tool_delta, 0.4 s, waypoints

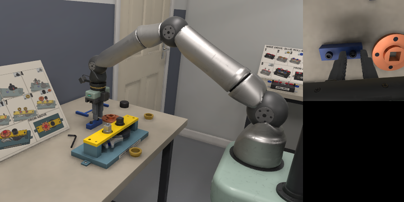R -198 459 1067, 1 100 0, 43 0 90, 24. Camera 1360, 3 33 94, 100 -8 0

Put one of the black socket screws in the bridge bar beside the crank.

R500500508500501500500
